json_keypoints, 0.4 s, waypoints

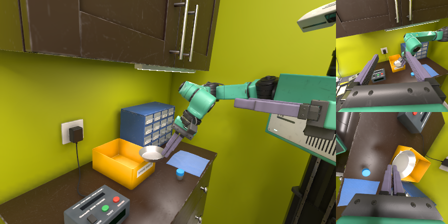R 467 -195 1000, 43 -17 -89, 82 -33 46, 3. L 374 46 1245, 56 -83 -7, -83 -55 -6, 80. Camera 629 332 1300, -27 -93 -26, -96 25 10
{"right": {"points": [415.4, -174.9, 1106.6, 457.3, -191.2, 994.7, 476.2, -198.8, 1005.2]}, "left": {"points": [307.6, 145.5, 1253.9, 332.9, 18.5, 1242.4, 415.9, 73.9, 1248.5]}}

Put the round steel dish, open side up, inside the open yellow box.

{"right": {"points": [535.4, -282.2, 1094.2, 573.7, -303.3, 982.0, 589.6, -312.2, 990.9]}, "left": {"points": [307.7, 144.8, 1253.9, 333.0, 17.8, 1242.3, 416.1, 73.2, 1248.5]}}
